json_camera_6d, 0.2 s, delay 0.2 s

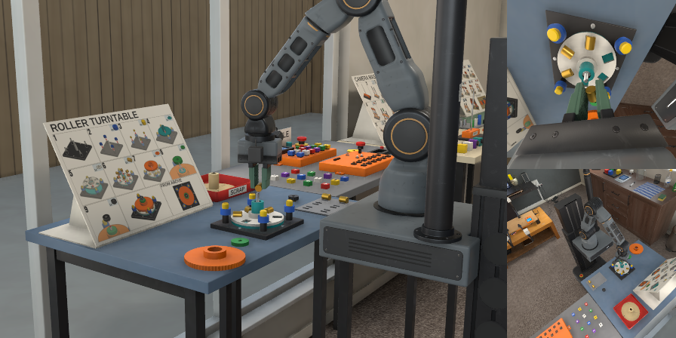R 16 31 1648, 1 98 22, 96 5 -26, 16. Base. Camera 496, 0 -98 -22
{"arm": {"position": [0.016, 0.031, 1.648], "rotation": [0.264, -0.210, 0.941, 0.965, 0.050, -0.259], "gripper": 0.016}, "base": [0.000, 0.000, 0.000]}

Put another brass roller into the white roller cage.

{"arm": {"position": [-0.012, 0.081, 1.634], "rotation": [0.555, -0.180, 0.812, 0.832, 0.122, -0.542], "gripper": 0.000}, "base": [0.000, 0.000, 0.000]}
